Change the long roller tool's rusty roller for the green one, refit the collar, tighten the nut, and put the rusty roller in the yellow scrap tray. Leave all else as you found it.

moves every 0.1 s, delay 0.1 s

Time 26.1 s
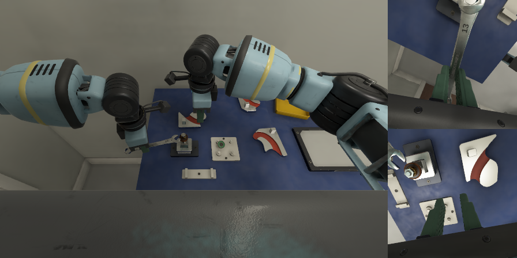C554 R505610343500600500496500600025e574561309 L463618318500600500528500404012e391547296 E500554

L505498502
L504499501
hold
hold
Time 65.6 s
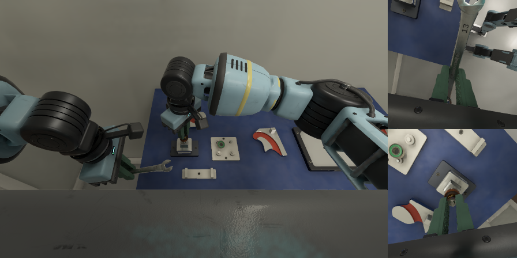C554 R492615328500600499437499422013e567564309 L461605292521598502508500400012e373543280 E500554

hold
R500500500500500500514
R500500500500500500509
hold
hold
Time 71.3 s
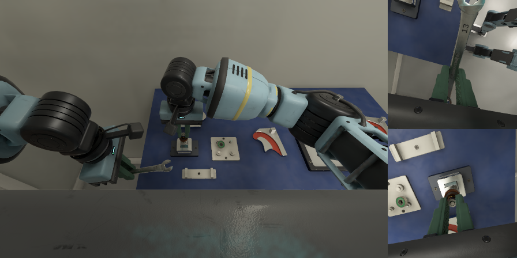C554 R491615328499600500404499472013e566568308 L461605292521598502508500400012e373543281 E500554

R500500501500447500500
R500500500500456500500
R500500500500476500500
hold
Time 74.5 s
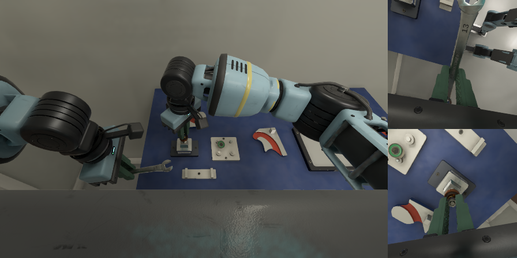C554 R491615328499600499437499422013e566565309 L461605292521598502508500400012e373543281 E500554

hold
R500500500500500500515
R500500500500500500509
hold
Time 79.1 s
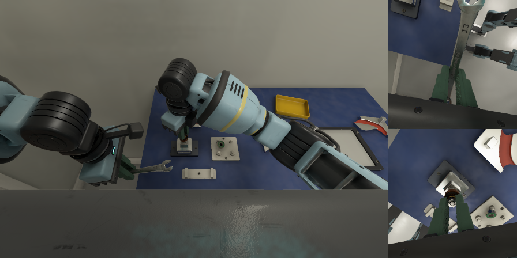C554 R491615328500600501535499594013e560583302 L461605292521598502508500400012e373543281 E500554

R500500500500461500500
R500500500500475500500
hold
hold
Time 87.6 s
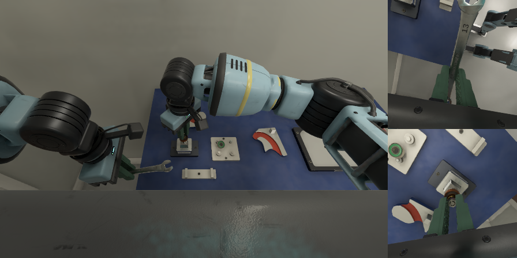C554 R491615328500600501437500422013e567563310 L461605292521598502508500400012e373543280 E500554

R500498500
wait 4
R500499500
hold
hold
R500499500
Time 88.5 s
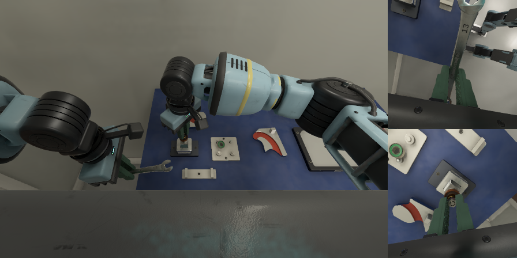C554 R491615328500600501437500422013e567563310 L461605292521598502508500400012e373543280 E500554

R500499499
hold
R500499500
hold
R500498500
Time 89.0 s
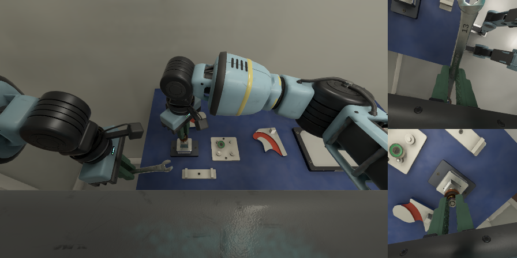C554 R491614328500600501437500422013e567563310 L461605291521598502508500400012e373543280 E500554

hold
hold
R500500500
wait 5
R500500500
R500501500
R500502500
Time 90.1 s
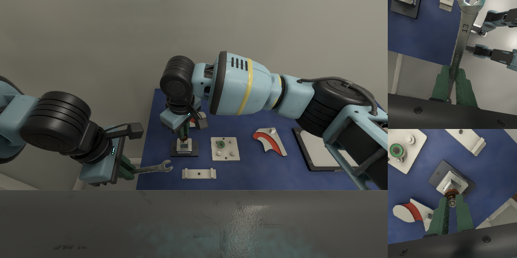C554 R491614328500600501437500422013e567563310 L461605292521598502508500400012e373543280 E500554

hold
R500501500
R500501500
hold
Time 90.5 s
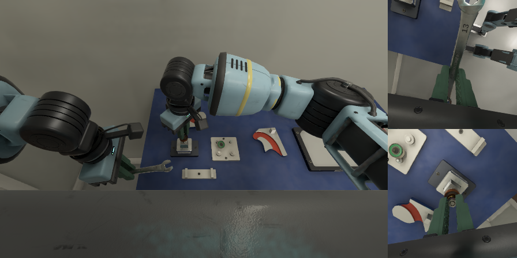C554 R491615328500600501437500422013e567563310 L461605291521598502508500400012e373543280 E500554

hold
R500500500500500500515
R500500500500500500509
hold
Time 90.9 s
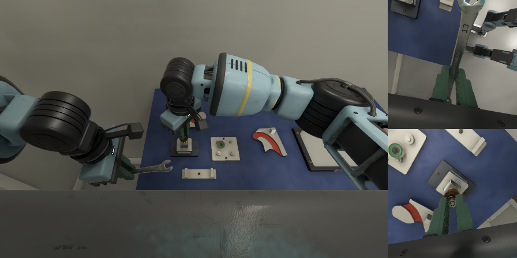C554 R491615328500600500437500422022e567563310 L461605292521598502508500400012e373543280 E500554

hold
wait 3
R500500500500506500500
R500500500500525500500
R500500500500542500500
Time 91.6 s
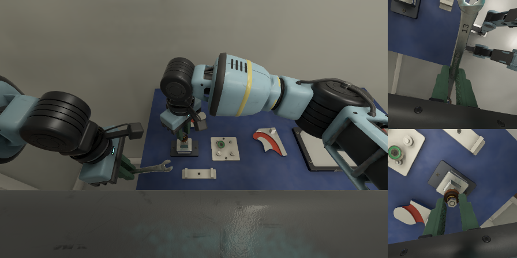C554 R491615328500600500425500434022e567564309 L461605292521598502508500400012e373543280 E500554

R500500500500548501500
R500500500500549501500
R500500500499550501500
R500500500499550500500
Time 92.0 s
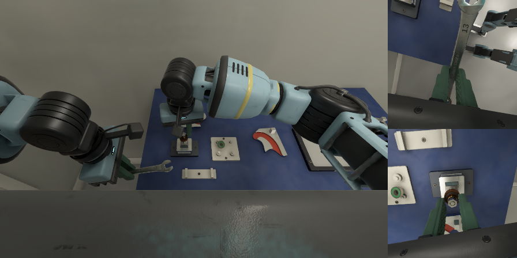C554 R491615328499600500401499511022e567568308 L461605291521598502508500400012e373543280 E500554

R500500500500550500500
R499500500500550500500
R500500500499549500500
R500500500500549501500
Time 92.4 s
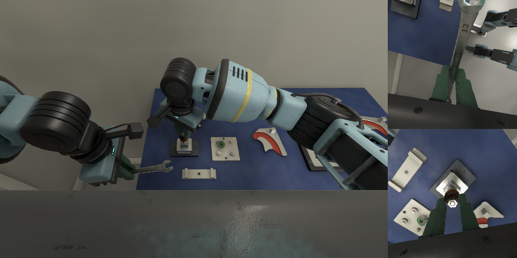C554 R491615328499600500434499575022e565572307 L461605292521598502508500400012e373543280 E500554

R500500500500550501500
R500500500500550500500
R500500500499550500500
R500501500499549500500
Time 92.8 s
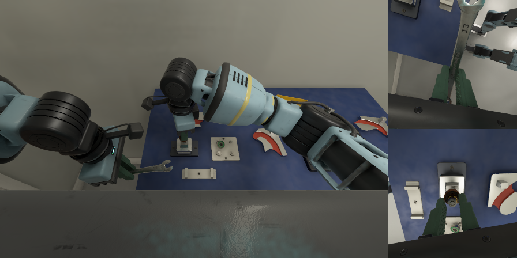C554 R491615328499600501494499600022e564577305 L461605292521598502508500400012e373543280 E500554

R500500500500549500500
R500500500500550500500
R500500500500540501500
R500501500500520501500
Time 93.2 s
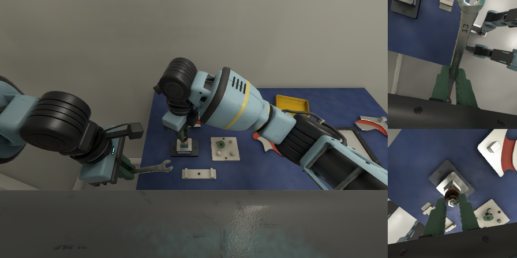C554 R491615328499600501559500581022e561583302 L461605291521598502508500400012e373543280 E500554

R500500500500506500500
hold
hold
hold
R500500500500499500494
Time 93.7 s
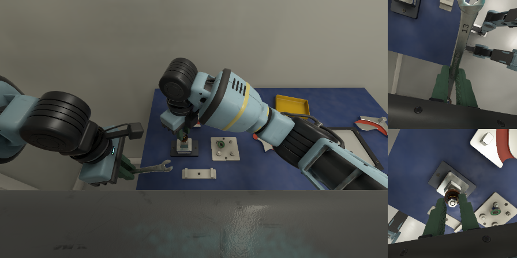C554 R491615328499600501563500577022e561583302 L461605292521598502508500400012e373543280 E500554

hold
hold
R500500500500500500494
hold
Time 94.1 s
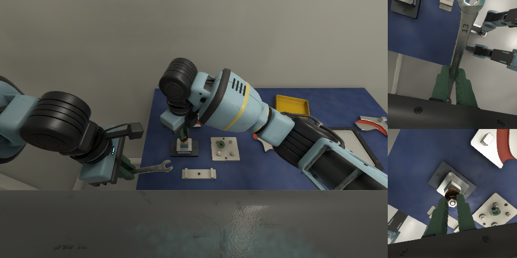C554 R491615328499600501563500578013e561583302 L461605292521598502508500400012e373543280 E500554

R500500499500500500496
hold
R500500500500500500496
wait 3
R500500500500490500500
R500500500500470500500
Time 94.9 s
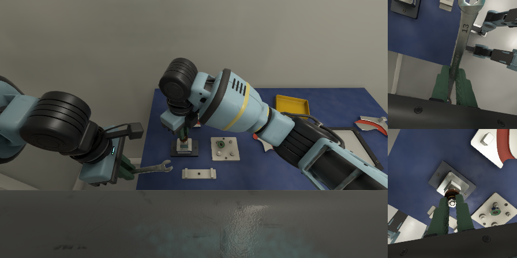C554 R491615328499600501558500581013e561583302 L461605292521598502508500400012e373543280 E500554

R500500500501454499500
R500500500501449499500
R500500500500448499500
R500500500500448500500
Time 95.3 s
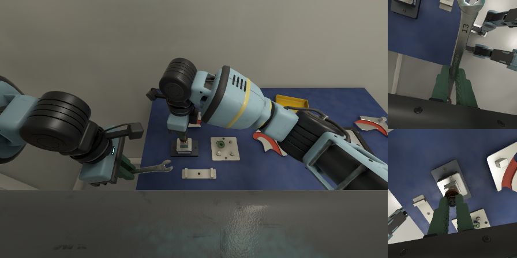C554 R491615328499600501499499600013e563577305 L461605292521598502508500400012e373543280 E500554

R501500500501448500500
R500500500501448500500
R500500500500448499500
R500500500500448499500
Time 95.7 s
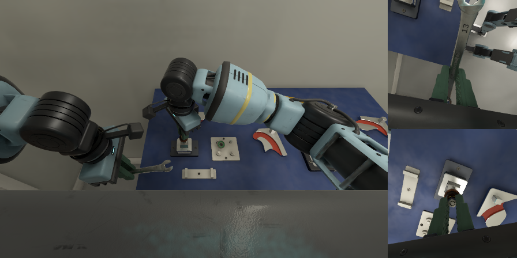C554 R491615328499600501429499570013e565573307 L461605291521598502508500400012e373543280 E500554

R500500500501448500500
R500500500501448500500
R500500500501448499500
R500500500500448499500
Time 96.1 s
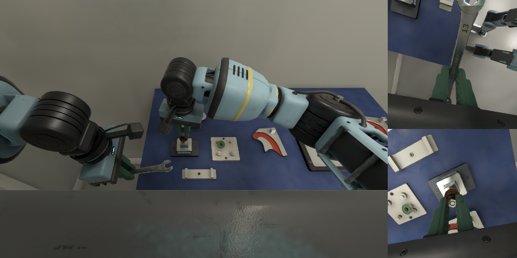C554 R491615328499600501401499490013e566568308 L461605292521598502508500400012e373543280 E500554

R500500500500447500500
R500500500500447500500
R500500500501458500500
R500500500501479500500
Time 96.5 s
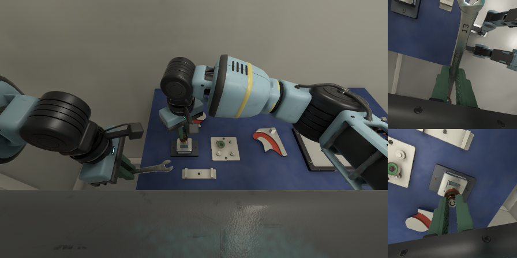C554 R492615328500600500429500430013e567565309 L461605292521598502508500400012e373543280 E500554

R500500500500494500500
hold
hold
R500499500
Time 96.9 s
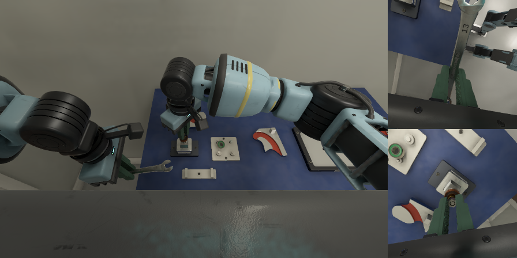C554 R492615328500600500437500422013e567565309 L461605292521598502508500400012e373543280 E500554

hold
R500498500
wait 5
R500499500
hold
R500498500
hold
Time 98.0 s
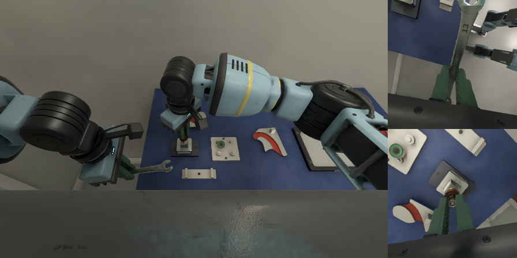C554 R492614328500600500437500422013e567564309 L461605292521598502508500400012e373543280 E500554

hold
R500499500
R500498500
hold
hold
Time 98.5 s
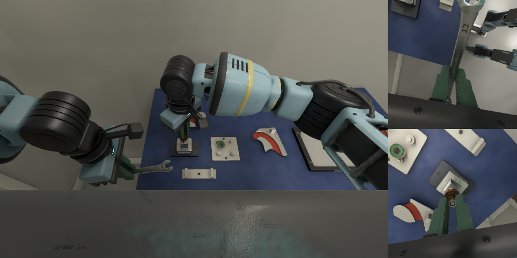C554 R492614328500600500437500422013e567564309 L461605291521598502508500400012e373543280 E500554

hold
R500499500
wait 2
R500500500
R500501500
R500502500
R500502500
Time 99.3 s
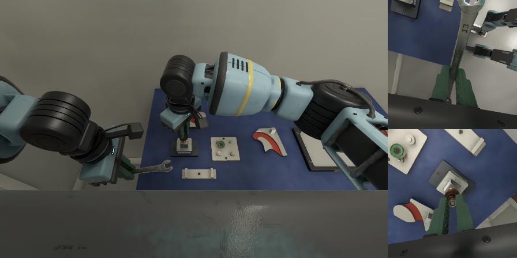C554 R492614328500600500437500422013e567564309 L461605292521598502508500400012e373543280 E500554

hold
R500501500
R500502500
R500501500
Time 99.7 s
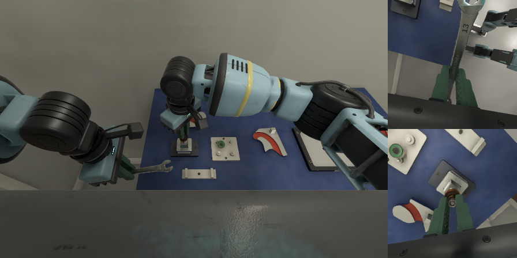C554 R492615328500600500437500422013e567565309 L461605292521598502508500400012e373543280 E500554

hold
hold
R500500500500500500515
R500500500500500500509
hold
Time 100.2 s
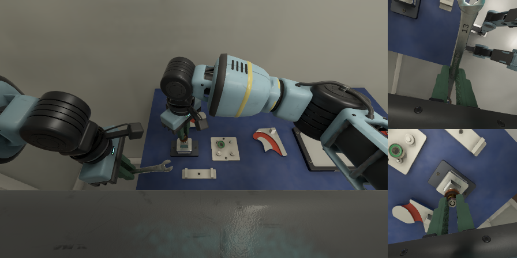C554 R492615328500600500437500422022e567565309 L461605291521598502508500400012e373543280 E500554

hold
hold
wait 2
R500500500500511500500
R500500500500531500500
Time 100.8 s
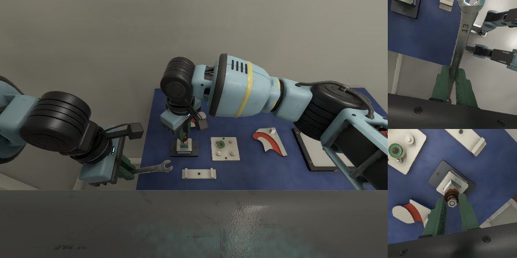C554 R492615328500600500427500431022e567565309 L461605292521598502508500400012e373543280 E500554

R500500500500545501500
R500500500500549501500
R500500500499550500500
R499500499499550500500
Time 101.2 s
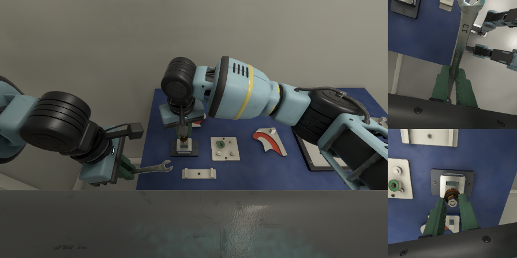C554 R492615328499600500401499488022e566569308 L461605291521598502508500400012e373543280 E500554

R499500500500549501500
R500501500500549501500
R500500501500550500500
R500500500499550500500
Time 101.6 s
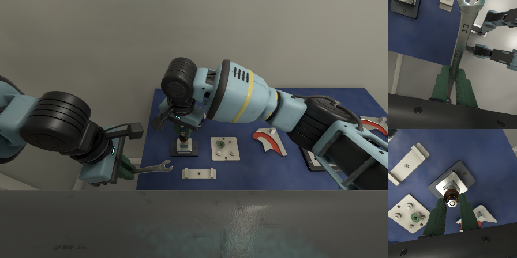C554 R491615328498600501419498559022e565574306 L461605292521598502508500400012e373543280 E500554

R500500500499549500500
R500500500500549500500
R500500500500550500500
R500500499500550501500
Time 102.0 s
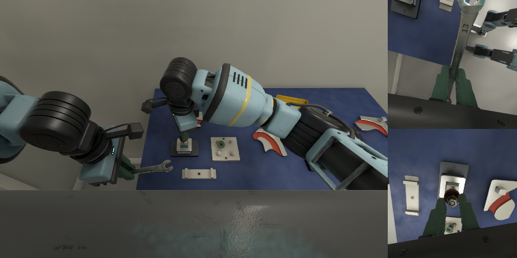C554 R491615328499600501490499600022e563579304 L461605291521598502508500400012e373543280 E500554

R500500499500550501500
R500500500500549500500
R500501501499549500500
R500501500499535500500
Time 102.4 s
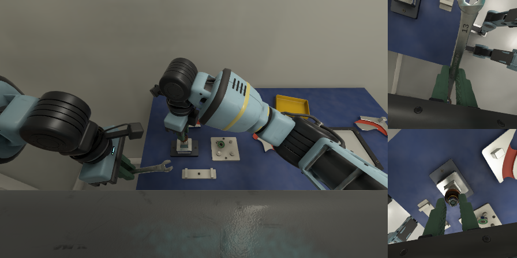C554 R491615328499600501558500581022e560584301 L461605292521598502508500400012e373543280 E500554

R501500500500515500500
hold
hold
hold
R500500500500499500494
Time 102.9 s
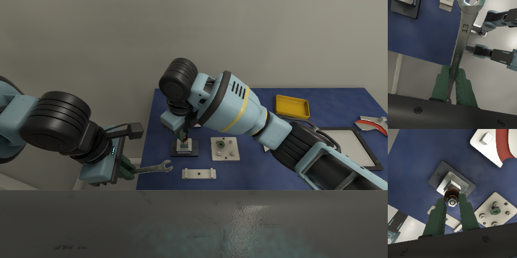C554 R492615328499600502563499577022e560585300 L461605292521598502508500400012e373543280 E500554

hold
R500500500500500500494
R500500500500500500494
hold
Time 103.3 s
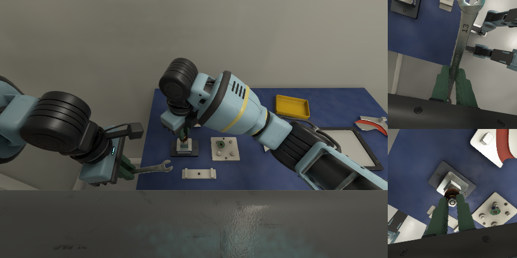C554 R492615328499600502563499578013e560585300 L461605292521598502508500400012e373543280 E500554

R500500500500500500496
hold
R500500500500500500496
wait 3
R500500500500494500500
R500500500500474500500
R500500500501456500500
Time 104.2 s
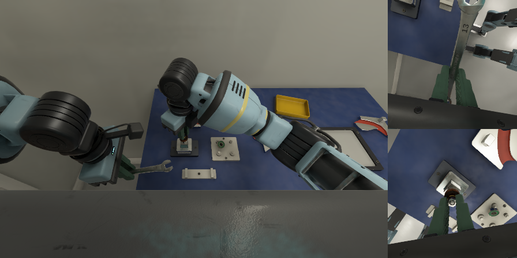C554 R492615328499600501549499587013e561584301 L461605292521598502508500400012e373543280 E500554

R500500500501449500500
R499500501501448499500
R499500501500448499500
R500500500500448499500
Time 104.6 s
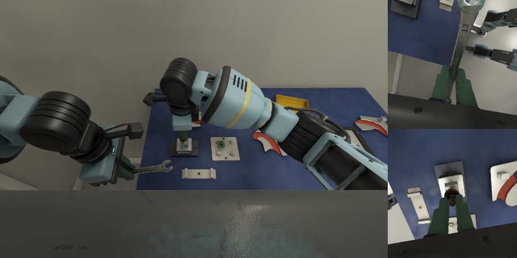C554 R491615328499600501474499597013e563578304 L461605292521598502508500400012e373543280 E500554

R500500500501448500500
R500500500501448500500
R499500500501448500500
R499500500500448499500
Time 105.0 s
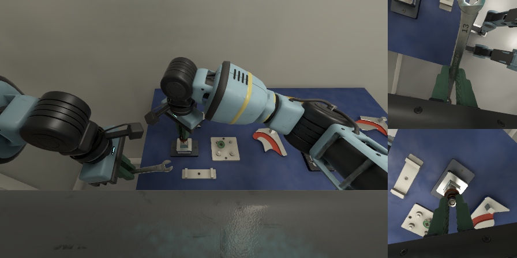C554 R491615328499600501409498541013e565573306 L461605292521598502508500400012e373543280 E500554

R499500500500448499500
R500500500501448500500
R500500500501448500500
R500500500500448500500
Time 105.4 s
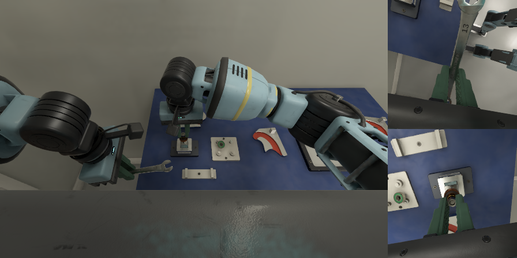C554 R491615328499600501403499474013e566569308 L461605291521598502508500400012e373543280 E500554

R500500499500448499500
R500500499500454500500
R500500500500473500500
hold
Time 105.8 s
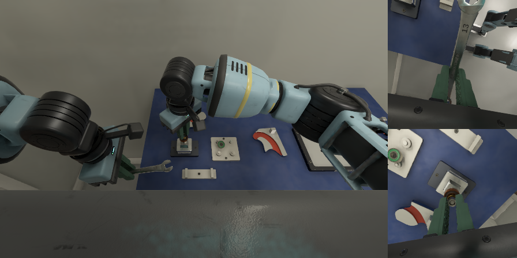C554 R491615328500600500437500422013e566566309 L461605291521598502508500400012e373543280 E500554

hold
R500499500500500500500
R500498500
hold
hold
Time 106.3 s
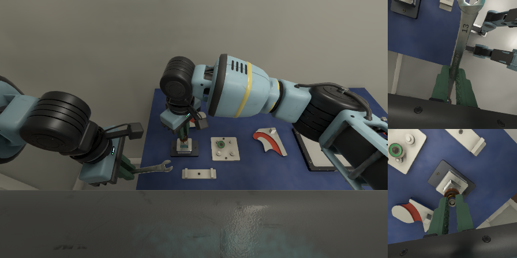C554 R491614328500600500437500422013e566566309 L461605291521598502508500400012e373543280 E500554

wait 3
R500499500
hold
R500498500
hold
hold
R501499500
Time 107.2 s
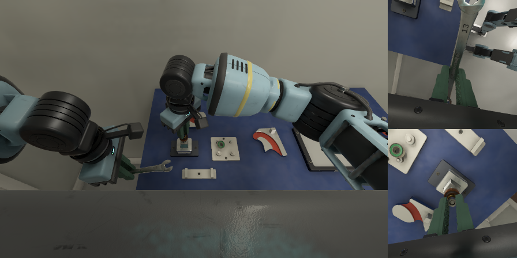C554 R491614328500600500437500422013e566565309 L461605292521598502508500400012e373543280 E500554

hold
hold
R500499500
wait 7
R500501500
hold
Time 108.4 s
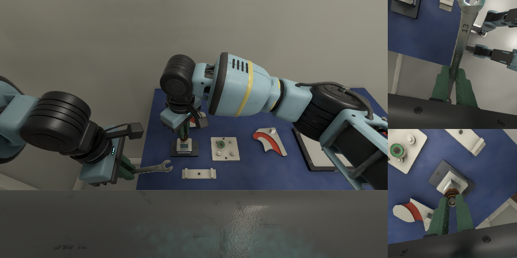C554 R491614328499600500437500422013e566565309 L461605292521598502508500400012e373543280 E500554

R500502500
hold
R500501500
R500501500
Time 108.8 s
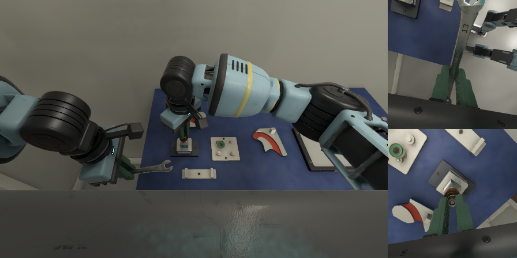C554 R491615328500600500437500422013e566566309 L461605292521598502508500400012e373543280 E500554

hold
hold
R500500500500500500514
R500500500500500500509
hold
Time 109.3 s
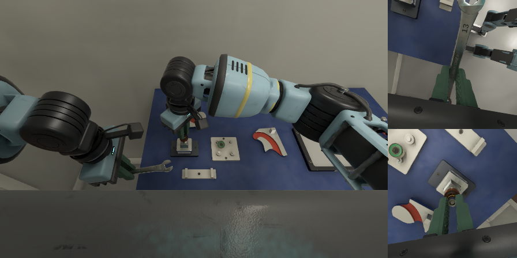C554 R491615328500600500437500422022e566566309 L461605292521598502508500400012e373543280 E500554

hold
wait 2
R500500500500505500500
R500500500500523500500
R500500500500540500500
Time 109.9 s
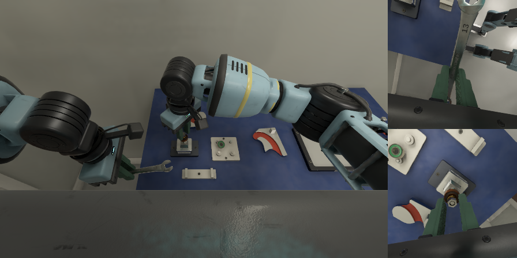C554 R491615328500600500432500427022e566567309 L461605292521598502508500400012e373543280 E500554

R500500499500548501500
R499500499500550501500
R499500500499550500500
R500500500499549500500
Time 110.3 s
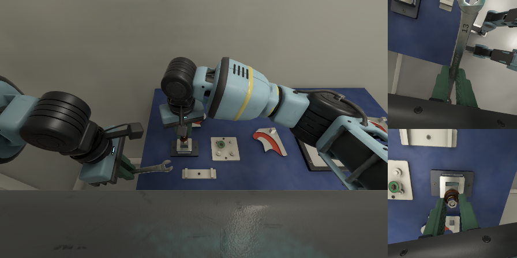C554 R491615328499600500401499490022e566571307 L461605291521598502508500400012e373543280 E500554

R500500501500549501500
R500500500500550501500
R500500500500550500500
R500500500499550500500
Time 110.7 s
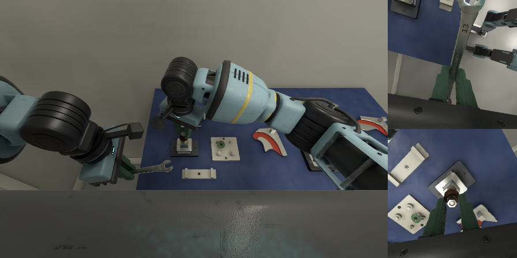C554 R491615328498600501420498560022e565576305 L461605291521598502508500400012e373543280 E500554

R500500500499549500500
R500500500500549500500
R500500500500550500500
R500500500500550501500
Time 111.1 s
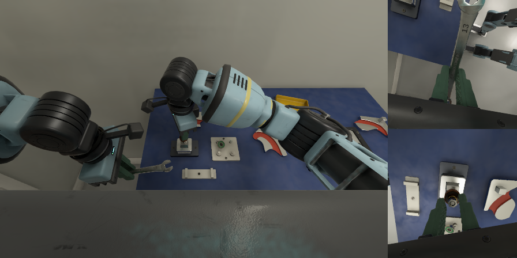C554 R491615328498600502492498600022e562581303 L461605291521598502508500400012e373543280 E500554

R501501500500549501500
R500500500500549500500
R500500500499542500500
R500500499499523500500
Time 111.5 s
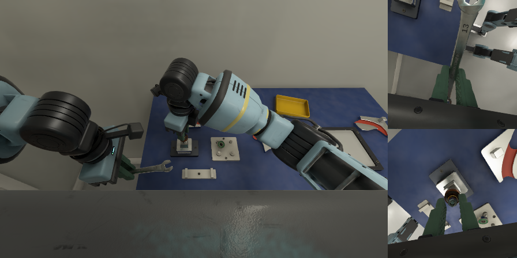C554 R491615328499600502553499585022e559586300 L461605292521598502508500400012e373543280 E500554

R500500499500507500500
R500500500
hold
hold
